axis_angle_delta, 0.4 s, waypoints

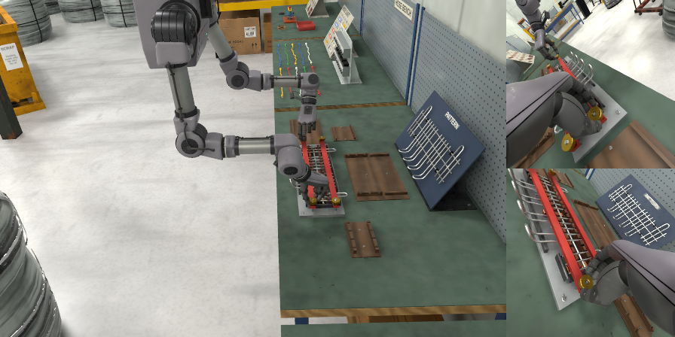R 426 -213 69, 1 -1 -100, 78 62 0, 27, tips 15 26 124, 22 69 125, 5 67 126, -12 42 57, -28 39 52. L 419 251 69, 0 1 -100, 20 98 1, 27, tips 15 -25 125, 22 -67 125, 5 -66 126, -12 -42 57, -28 -39 52. Base. Camera 341 -1437 955, -8 85 -52, 100 5 -7

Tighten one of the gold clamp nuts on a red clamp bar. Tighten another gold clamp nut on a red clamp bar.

right position: 0.0 -0.1 0.0; rotation: 0.00 0.01 1.00 44.0; gripper: 3.7; thumb: 0.0 -0.6 0.0; index: 0.0 0.3 0.0; middle: 0.0 0.6 0.0; ring: 0.0 -0.2 0.8; little: 0.0 -0.1 0.6
left position: -0.1 -0.1 0.0; rotation: -0.01 -0.01 1.00 43.8; gripper: 3.7; thumb: 0.0 0.4 0.0; index: 0.1 -0.5 0.0; middle: 0.0 -0.7 0.0; ring: 0.0 0.2 0.8; little: 0.0 0.2 0.6
